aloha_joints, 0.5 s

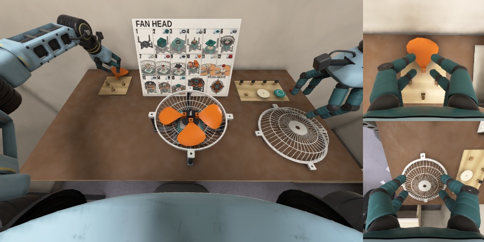R joints 123 84 -90 120 -70 115 -139, 345 -350 195, 0 0 -100, 100 -1 0, 65, tips 18 -41 131, 19 41 131, -19 41 131, -19 -42 131. L joints 102 41 -108 57 -83 62 -74, 687 349 71, 42 0 -91, 0 -100 0, 28, tips 18 22 131, 19 -23 131, -19 -22 131, -19 22 131. Torso joints 578. Base. Head 0 57. Camera 123 0 445, 54 0 -84, 0 -100 0
[1.781, 0.723, -1.888, 1.001, -1.456, 1.085, -1.294, 0.25, 0.018, 0.022, 0.131, 0.019, -0.023, 0.131, -0.019, -0.022, 0.131, -0.019, 0.022, 0.131, 2.140, 1.464, -1.579, 2.091, -1.218, 2.011, -2.429, 0.58, 0.018, -0.041, 0.131, 0.019, 0.041, 0.131, -0.019, 0.041, 0.131, -0.019, -0.042, 0.131, 0.578, 0.000, 0.000, 0.000, 0.001, 1.000]

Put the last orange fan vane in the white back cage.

[1.735, 0.718, -1.899, 1.005, -1.476, 1.034, -1.278, 0.19, 0.018, 0.017, 0.131, 0.019, -0.017, 0.131, -0.019, -0.016, 0.131, -0.019, 0.017, 0.131, 2.140, 1.464, -1.579, 2.091, -1.218, 2.011, -2.429, 0.58, 0.018, -0.041, 0.131, 0.019, 0.041, 0.131, -0.019, 0.041, 0.131, -0.019, -0.041, 0.131, 0.578, 0.000, 0.000, 0.000, 0.000, 0.999]
